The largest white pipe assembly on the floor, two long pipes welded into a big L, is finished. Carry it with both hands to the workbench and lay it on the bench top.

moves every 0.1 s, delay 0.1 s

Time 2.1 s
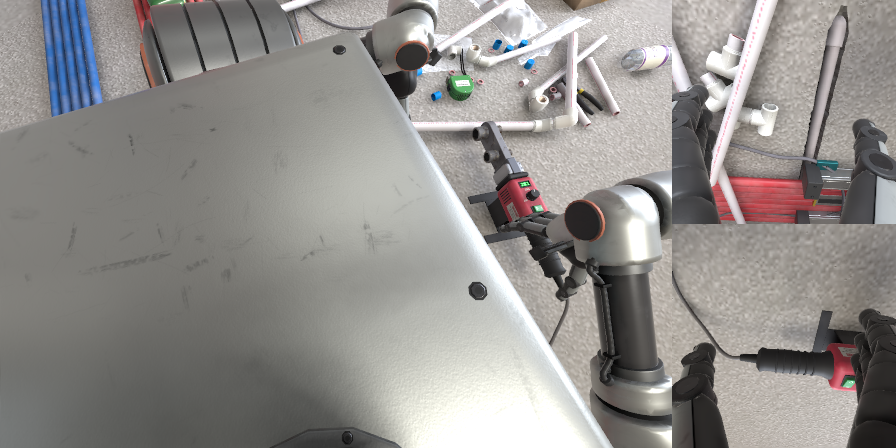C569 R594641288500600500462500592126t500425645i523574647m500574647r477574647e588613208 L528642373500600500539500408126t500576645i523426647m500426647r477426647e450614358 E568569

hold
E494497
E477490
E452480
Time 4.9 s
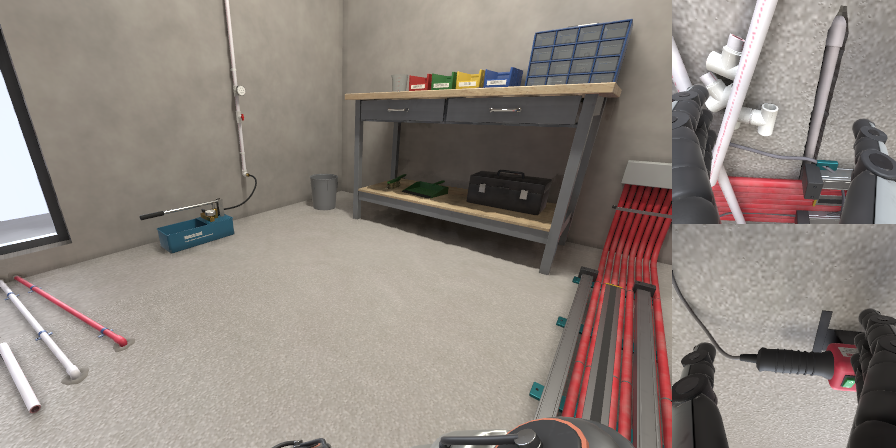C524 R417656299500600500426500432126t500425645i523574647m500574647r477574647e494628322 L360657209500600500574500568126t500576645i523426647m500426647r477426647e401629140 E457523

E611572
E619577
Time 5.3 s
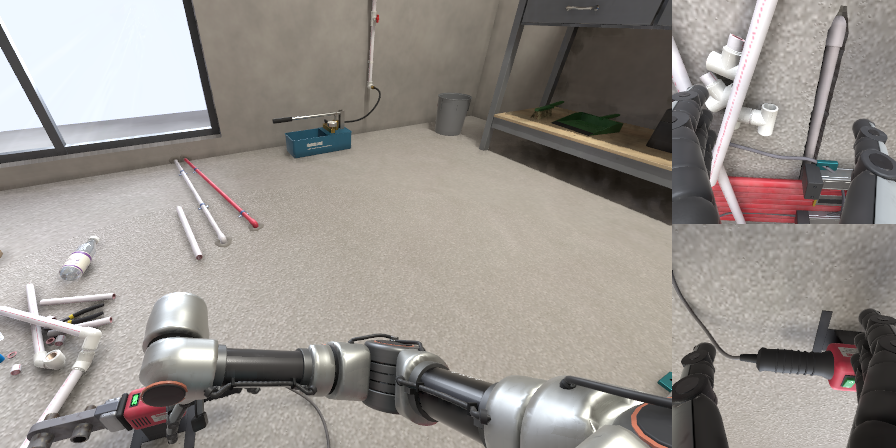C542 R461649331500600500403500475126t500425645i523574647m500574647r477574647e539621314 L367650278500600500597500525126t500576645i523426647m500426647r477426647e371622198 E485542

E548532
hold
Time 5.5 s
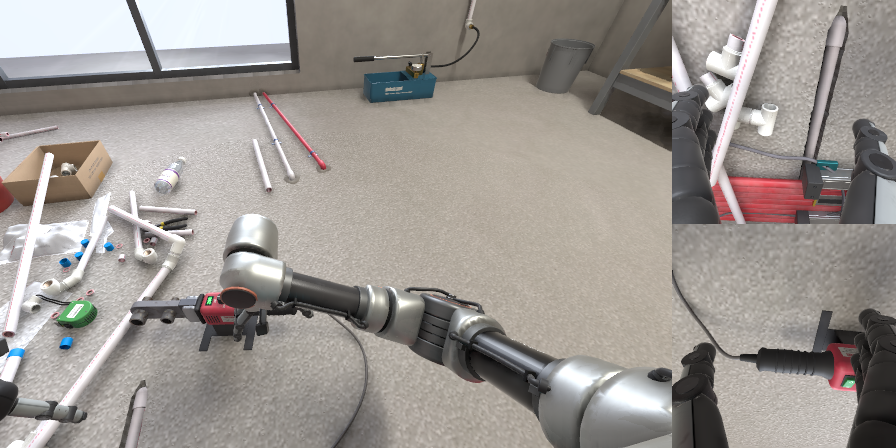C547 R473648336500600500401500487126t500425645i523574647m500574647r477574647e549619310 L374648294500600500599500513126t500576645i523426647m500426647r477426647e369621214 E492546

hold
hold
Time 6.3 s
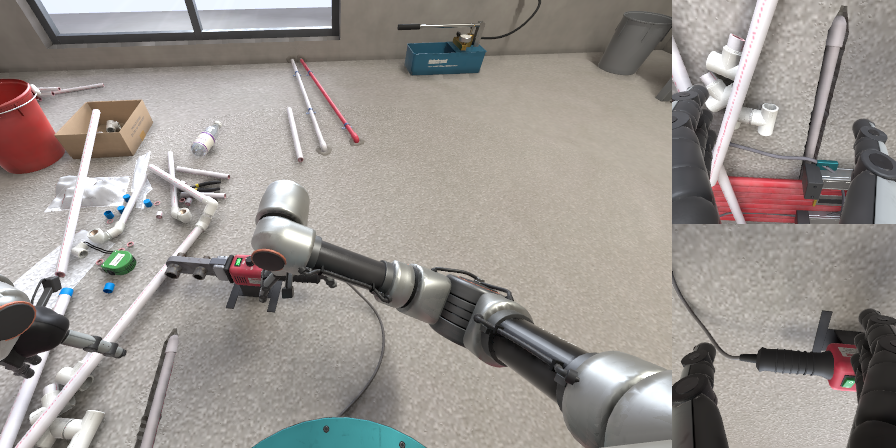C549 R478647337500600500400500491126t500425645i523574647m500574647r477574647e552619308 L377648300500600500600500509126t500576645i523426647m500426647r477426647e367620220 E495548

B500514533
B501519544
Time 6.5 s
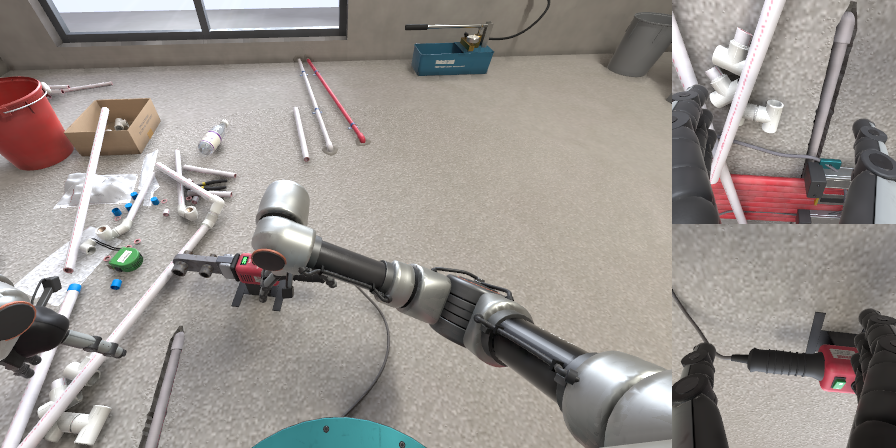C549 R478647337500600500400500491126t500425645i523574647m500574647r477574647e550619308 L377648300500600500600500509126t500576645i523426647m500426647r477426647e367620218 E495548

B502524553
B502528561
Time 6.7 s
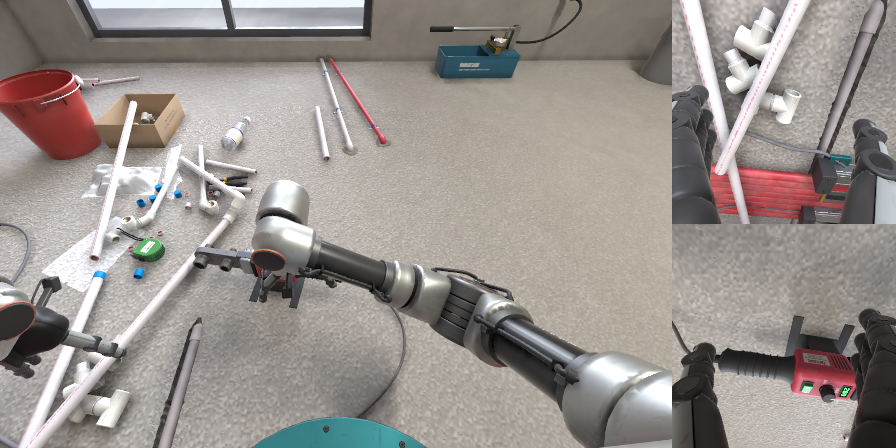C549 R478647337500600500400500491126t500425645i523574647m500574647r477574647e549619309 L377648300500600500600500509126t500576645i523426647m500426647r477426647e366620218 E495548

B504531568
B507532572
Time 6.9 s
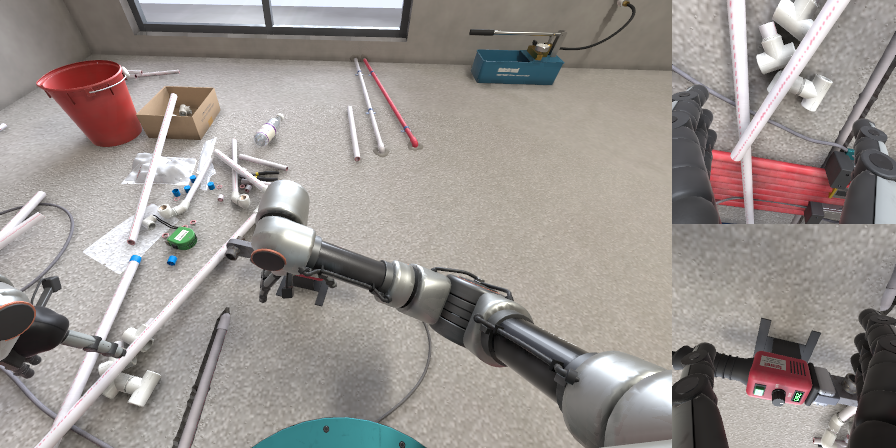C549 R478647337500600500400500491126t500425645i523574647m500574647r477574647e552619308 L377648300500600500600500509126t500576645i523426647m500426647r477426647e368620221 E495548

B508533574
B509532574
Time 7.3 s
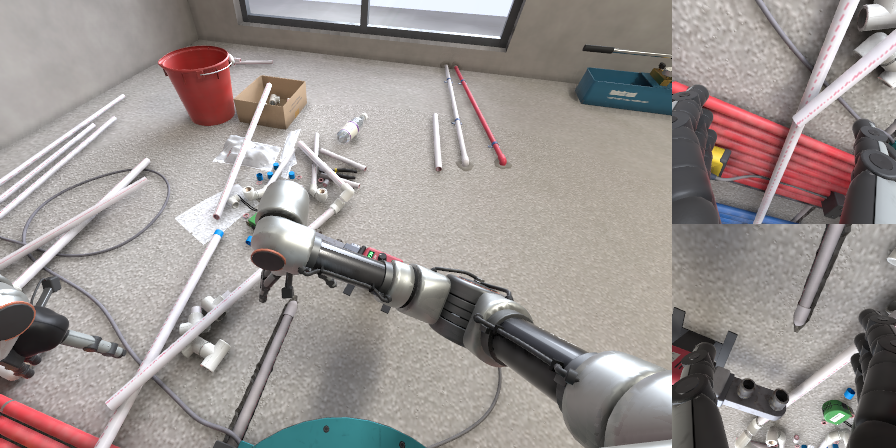C549 R478647337500600500400500491126t500425645i523574647m500574647r477574647e548619310 L377648300500600500600500509126t500576645i523426647m500426647r477426647e366620218 E495548

B512524560
B511520552
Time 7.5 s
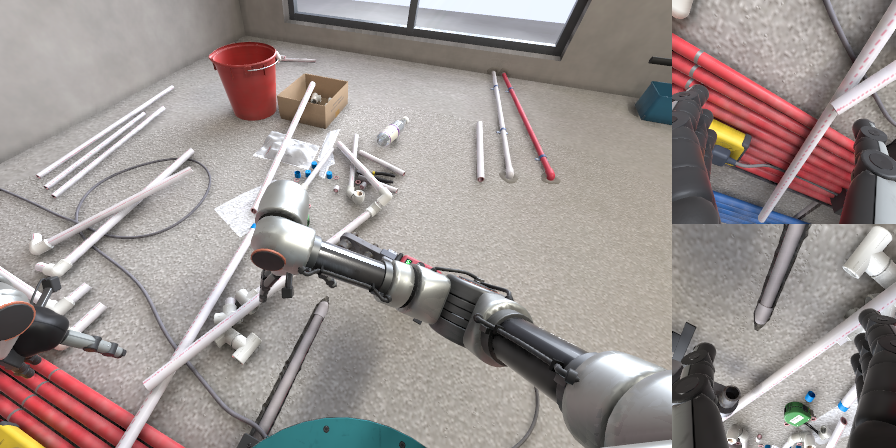C549 R478647337500600500400500491126t500425645i523574647m500574647r477574647e552619308 L377648300500600500600500509126t500576645i523426647m500426647r477426647e368620221 E495548

B510516543
B507510532
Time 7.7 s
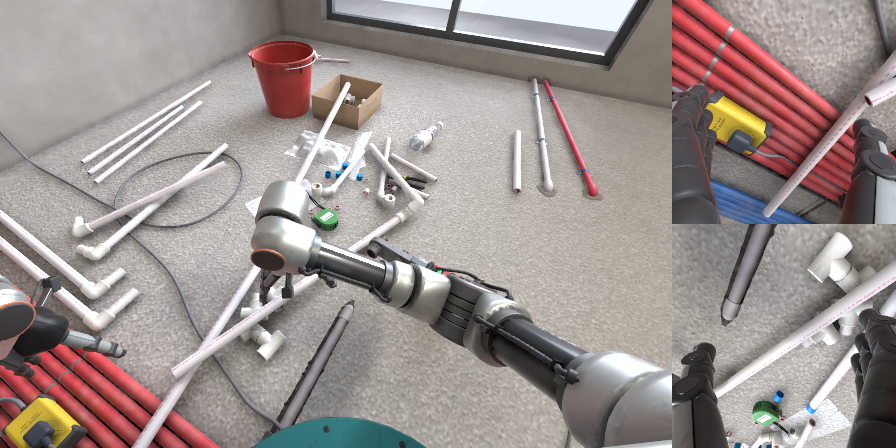C549 R478647337500600500400500491126t500425645i523574647m500574647r477574647e552619308 L377648300500600500600500509126t500576645i523426647m500426647r477426647e368620221 E495548

B503503520
hold
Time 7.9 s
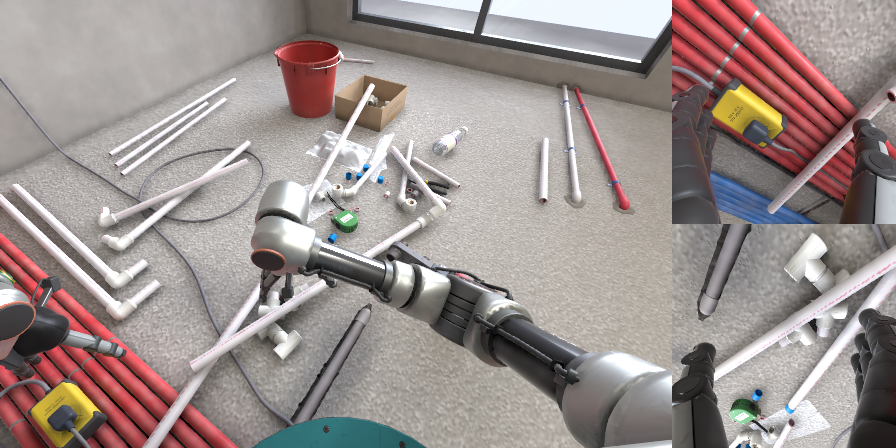C549 R478647337500600500400500491126t500425645i523574647m500574647r477574647e553619308 L377648300500600500600500509126t500576645i523426647m500426647r477426647e368620221 E495548

hold
hold
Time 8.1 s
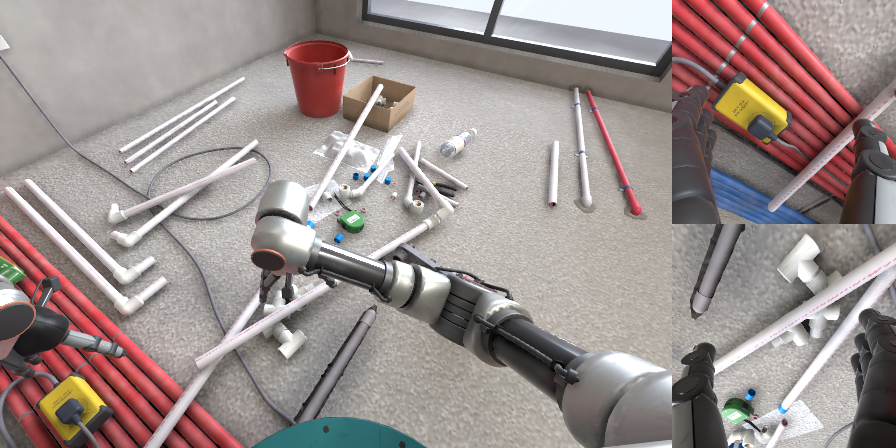C549 R478647337500600500400500491126t500425645i523574647m500574647r477574647e552619308 L377648300500600500600500509126t500576645i523426647m500426647r477426647e368620221 E495548

hold
hold
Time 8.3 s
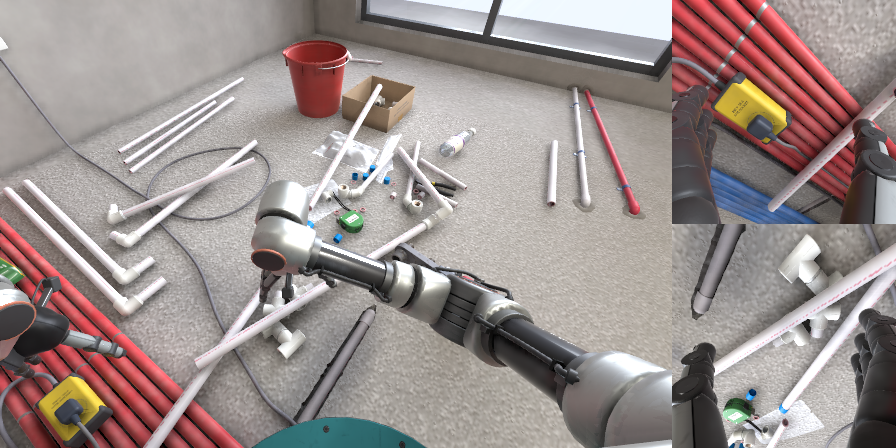C549 R478647337500600500400500491126t500425645i523574647m500574647r477574647e552619308 L377648300500600500600500509126t500576645i523426647m500426647r477426647e368620221 E495548

R505499505500502500500t500505500i500495500m500495500r500495500e508495506 L506499507500502500500t500494500i500506500m500506500r500506500e492493506
R510498511500505501500t500511500i500489500m500489500r500489500e516489512 L513498514500505501500t500489500i500511500m500511500r500511500e484485515
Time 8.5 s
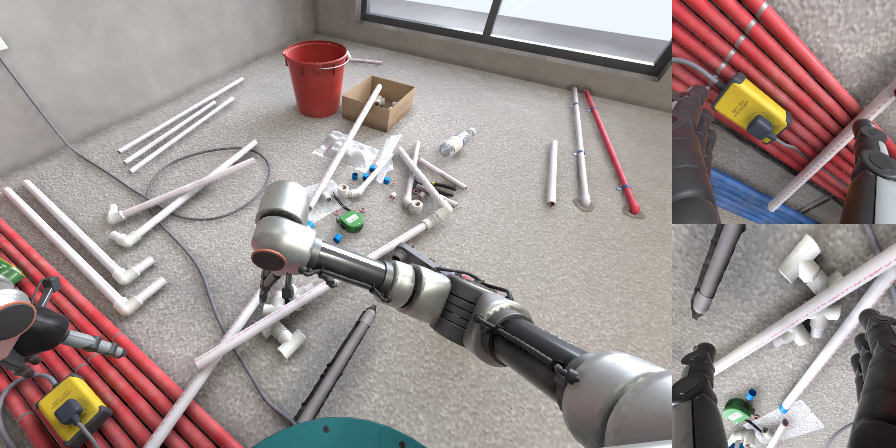C549 R479647338500600500400500493126t500425645i523573647m500573647r477573647e554618309 L378647302500600500600500508126t500575645i523427647m500427647r477427647e367619222 E495548

R514495516499506502500t500511500i500489500m500489500r500489500e522484516 L518495519499507502500t500488500i500512500m500512500r500512500e480480523
R518492519499508502500t500510499i500489499m500489499r500489499e526480518 L523491523500508501500t500490500i500511500m500511500r500511500e480478532
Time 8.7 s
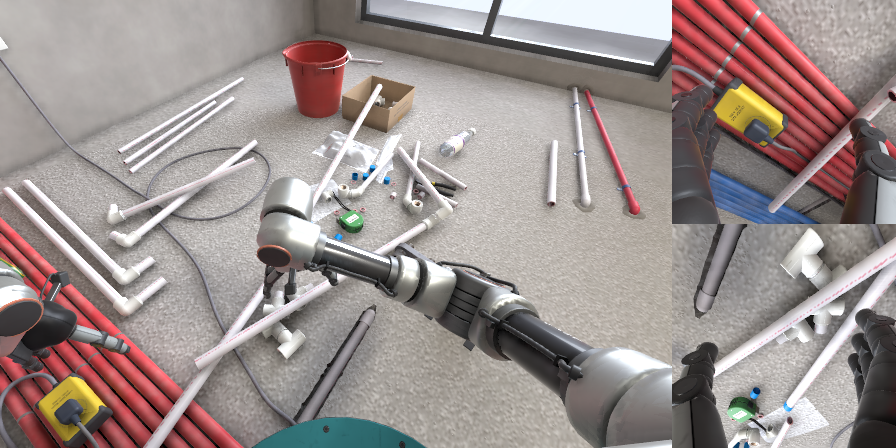C549 R482646341499600500400499497113t500433646i523564647m500564647r477564647e558614312 L382647306498600499600502502113t500567645i523436647m500436647r477436647e362614227 E495548

R522488522499509502500t500507499i500489499m500489499r500489499e529476519 L529487527500509501500t500493500i500511500m500511500r500511500e483477540
R524485524499510503500t500507500i500489500m500489500r500489500e531473518 L533484530500510502500t500494500i500511500m500511500r500511500e489478548
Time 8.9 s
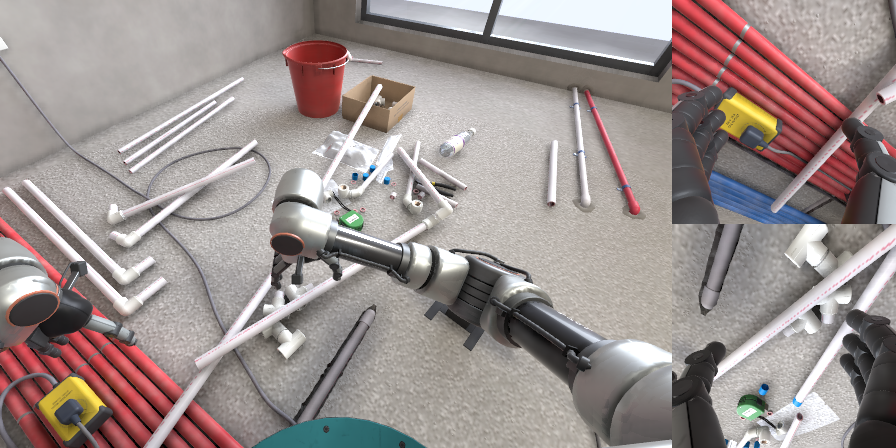C549 R485644345498600500400498503105t500437645i523560647m500560647r477560647e565609317 L387645310497600499600503497105t500563645i523440647m500440647r477440647e358609236 E495548

R526483525500510503500t500506500i500488500m500488500r500488500e532472517 L535483530500510502500t500494500i500511500m500511500r500511500e496482551
R526484525500510503500t500507500i500487500m500487500r500487500e532471515 L537484529500510501500t500493500i500511500m500511500r500511500e502486551
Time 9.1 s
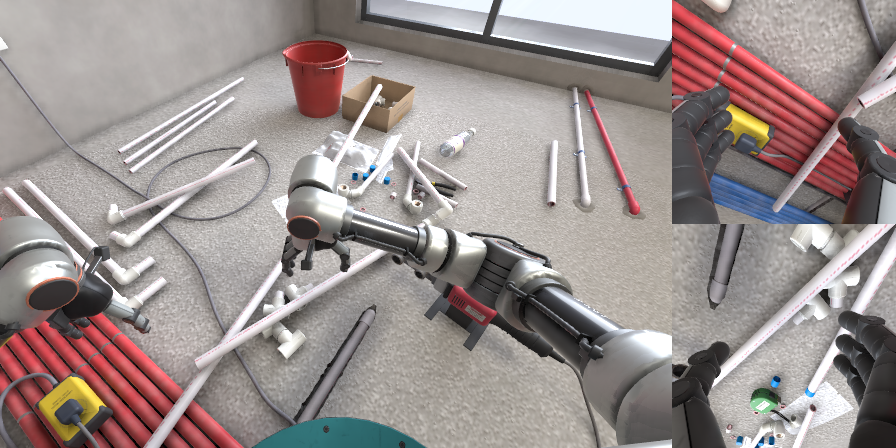C549 R491641350496600499401496511095t500440645i523553646m500553646r477553646e572603320 L394641317494600499599506489095t500560646i523447647m500447647r477447647e357606248 E495548

R527488524499511503500t500508500i500488500m500488500r500488500e530475510 L539487529500510501500t500492499i500511500m500511500r500511500e508487551
R528491524499511503500t500509499i500489500m500489500r500489500e525485503 L541491529500511501500t500492499i500511500m500511500r500511500e512486550
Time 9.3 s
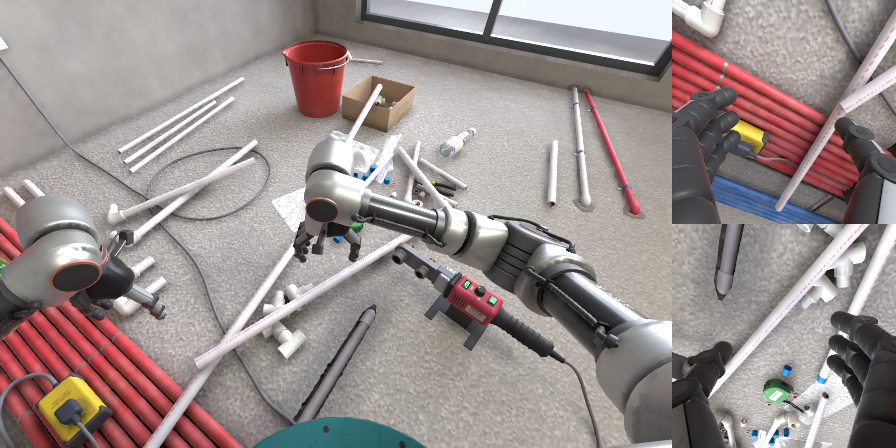C549 R497637356494600500402494518084t500444645i523545646m500545646r477545646e579597323 L403637323493600500598507482085t500556646i523453647m500453647r477453647e359602259 E495548

R528495524500510503500t500509499i500495500m500495500r500495500 L542495528500511501500t500491500i500505500m500505500r500505500e515486548
R528499524500510502500t500510500i500495500m500495500r500495500 L543498527501510501500t500490500i500505500m500505500r500505500e517485546
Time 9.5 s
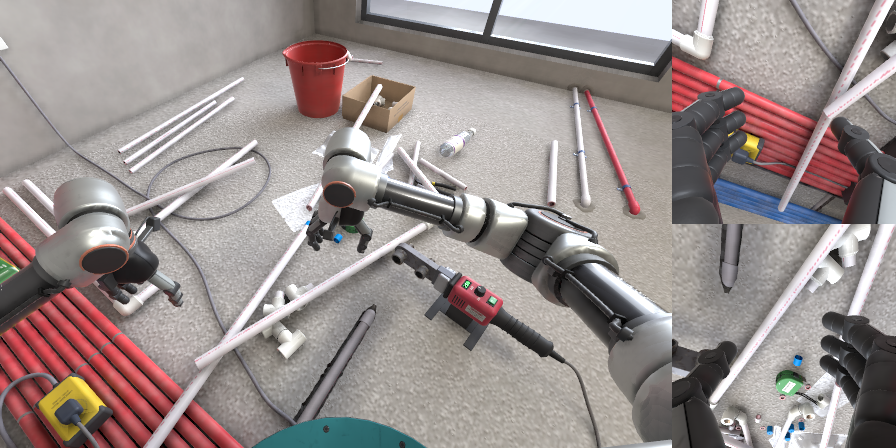C549 R504636363491600500405491528072t500449645i523539647m500539647r477539647e583595323 L414636331491600500595509471073t500551645i523460647m500460647r477460647e363600271 E495548

R528500523500510502500t500511500 L544500525501510502500t500490500i500504500m500504500r500504500e519482545
R528500522501510502500t500511500 L544500523501510502500t500490500e522480544
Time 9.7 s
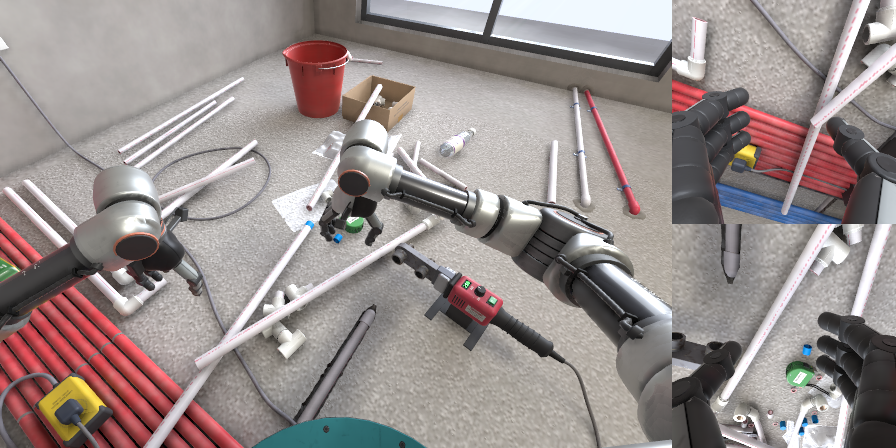C549 R511636368490599500407490536065t500455645i523537647m500537647r477537647e587595322 L424636337489599501593511464066t500545645i523462647m500462647r477462647e367596281 E495548

R529500522501509502500t500506500i500495500m500495500r500495500 L545499522501510501500t500498500e524477542
R530501522501509502500t500501500i500499500m500499500r500499500 L546500521501509501500t500489499i500508499m500508499r500508499e526474541
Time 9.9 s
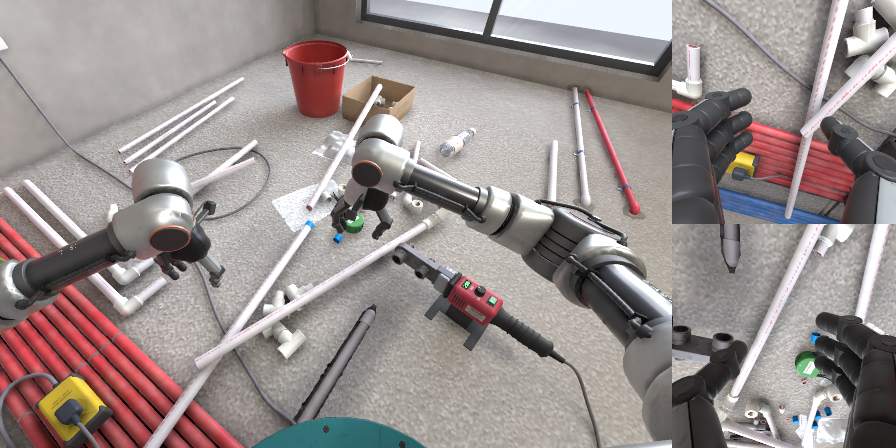C549 R517636373488599502410489543058t500460645i523536647m500536647r477536647e591594321 L434636342487599502589512457060t500541645i523464647m500464647r477464647e373591291 E495548

R529500520501510502500t500503500i500499500m500499500r500499500 L547500519501509501500t500496500i500501500m500501500r500501500e530477538
R529500520501510502500t500502500i500502500m500502500r500502500 L547500518501509501500t500492498i500503499m500503499r500503499e534480535
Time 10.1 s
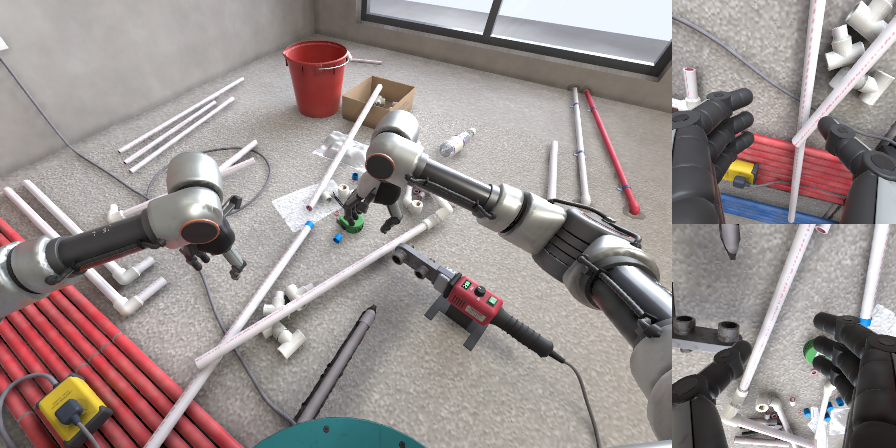C549 R522636377487599503413487548057t500460645i523535647m500535647r477535647e594594320 L442636345486599503587514453055t500539645i523467647m500467647r477467647e380585300 E495548

R529500520501509502500 L547499516501509501500t500501500i500497500m500497500r500497500e537487530
R530501519501509502500i500501500m500501500r500501500 L548499514501510501500t500501500e541496525
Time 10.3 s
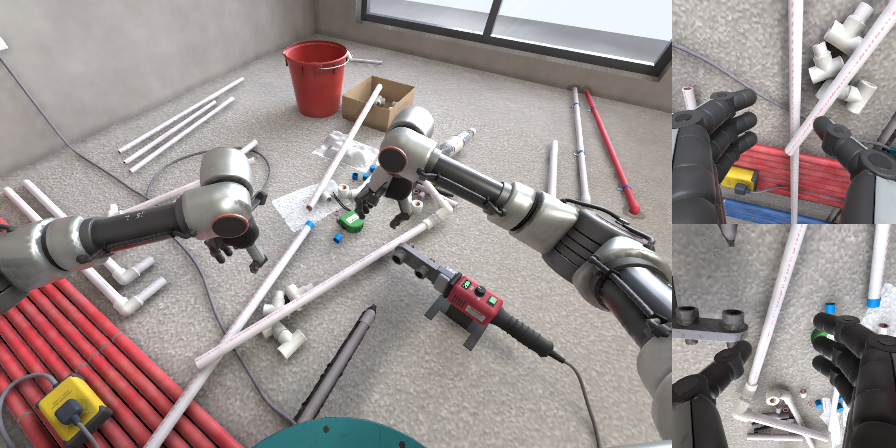C549 R528636381486599504417486554056t500461645i523535647m500535647r477535647e597593319 L452636349485599505583515447051t500536645i523467646m500467646r477467646e388582307 E495548

R531501518501509502500 L549501513501510501500e543501521
R530503518502509502500 L549503512501509502500e545500519
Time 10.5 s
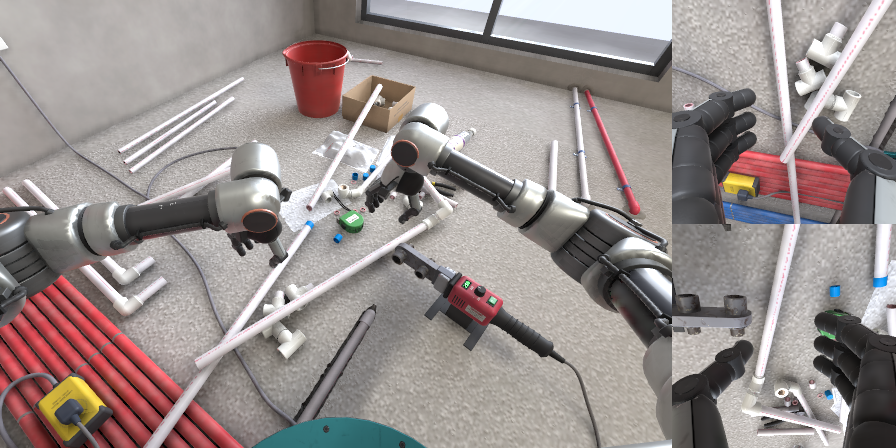C549 R537636386484599506422484561056t500462645i523536647m500536647r477536647e601593318 L466636353484599506578516439054t500537645i523465646m500465646r477465646e398582312 E495548

R530507518502509502500 L549504510502509502500i500499500m500499500r500499500e545500516
R530510517501509502500 L548506508502509501500e544501512
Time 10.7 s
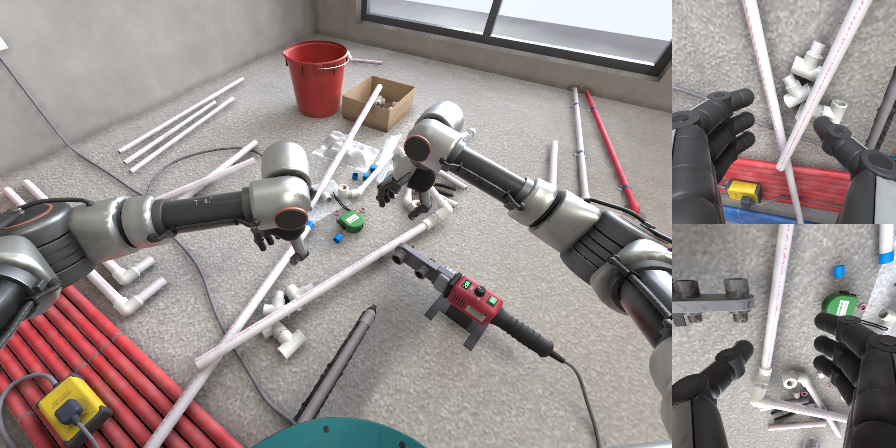C549 R544638390483598508427482566056t500462645i523536647m500536647r477536647e603593316 L477637355482598508573519434055t500537645i523465646m500465646r477465646e409582316 E495548

R530512516501508501500e506506493 L546509506501508501500e543502509
R528514514502507501500 L544511505501508501500e542503506
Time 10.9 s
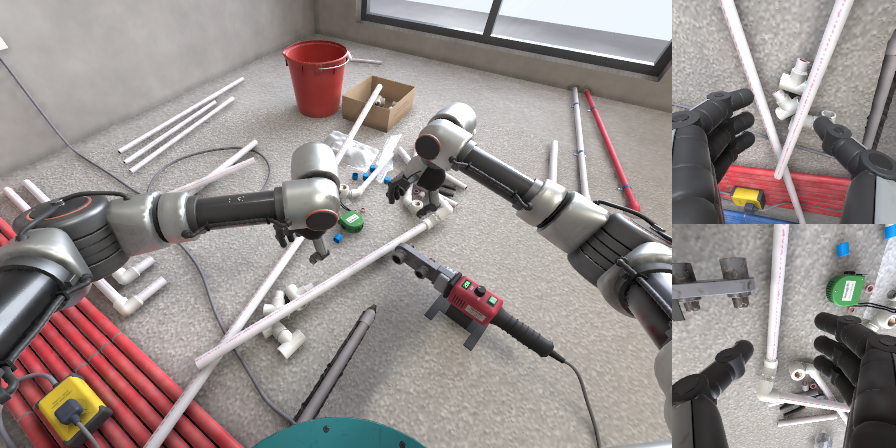C549 R549639393483598509431481570056t500462645i523536647m500536647r477536647e604594315 L485638357482598509569519431055t500537645i523464646m500464646r477464646e419582318 E495548

R525516512501507501500 L539511503502507501500e537503503
R522514510501506501500 L534510502502506500500
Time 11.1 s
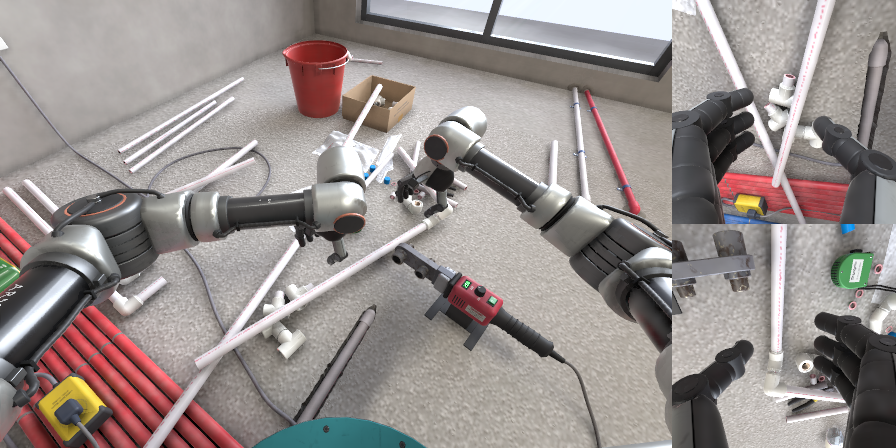C549 R556644397482598511436480574056t500462645i523536647m500536647r477536647e605594314 L496641358481598512564521426055t500537645i523464646m500464646r477464646e428582319 E495548

R518514508501505501500 L528510501501505500500
R515513507501504501500 L523509500501504500500
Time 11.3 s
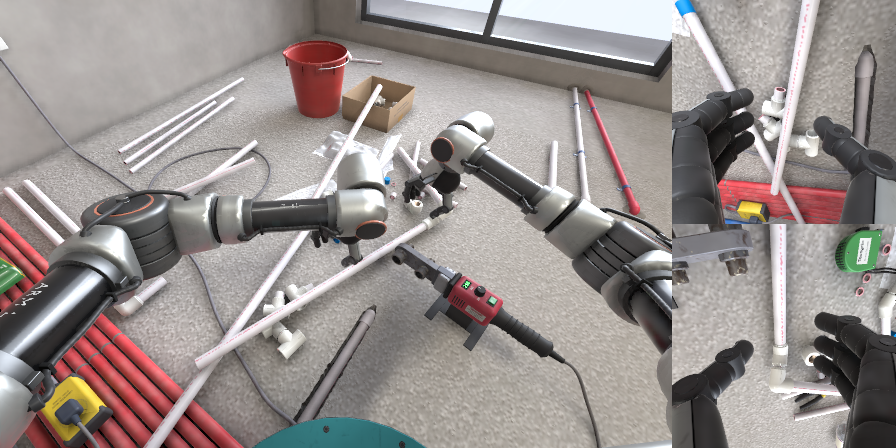C549 R560646398482598512438479576056t500462645i523536647m500536647r477536647e606595313 L502643358482597513562521424055t500537645i523464646m500464646r477464646e434583318 E495548

R511509506501503500500 L517507500501503500500
R508506504501502500500 L512505500501502500500
